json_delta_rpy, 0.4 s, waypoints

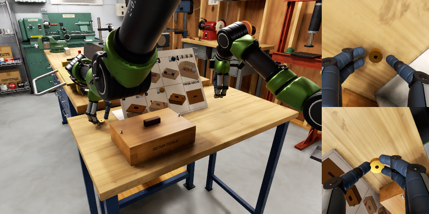R 477 -220 130, 0 0 -100, -87 49 0, 14, tips 0 -16 144, 12 15 145, -12 16 146. L 707 192 25, -2 2 -100, 51 -86 -3, 38, tips 0 28 145, 12 -27 147, -12 -27 146. Base. Camera -76 389 427, 77 -48 -41, -53 -85 0

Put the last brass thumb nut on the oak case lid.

{"right": {"position": {"x": -0.1, "y": 0.0, "z": 0.1}, "rotation": {"roll": 0.0, "pitch": 0.0, "yaw": 0.1}, "grip": 0.00, "thumb": {"thumb_x": 0.0, "thumb_y": 15.2, "thumb_z": -6.1}, "index": {"index_x": 0.0, "index_y": -13.8, "index_z": -5.9}, "middle": {"middle_x": 0.0, "middle_y": -15.5, "middle_z": -6.1}}, "left": {"position": {"x": -0.1, "y": -0.2, "z": -7.1}, "rotation": {"roll": 0.0, "pitch": -0.2, "yaw": 0.0}, "thumb": {"thumb_x": 0.0, "thumb_y": 0.1, "thumb_z": 0.0}, "index": {"index_x": 0.0, "index_y": -0.1, "index_z": -0.1}, "middle": {"middle_x": 0.0, "middle_y": -0.1, "middle_z": -0.1}}, "base": {"forward": 0.0, "left": 0.1, "turn_left": 0.0}}
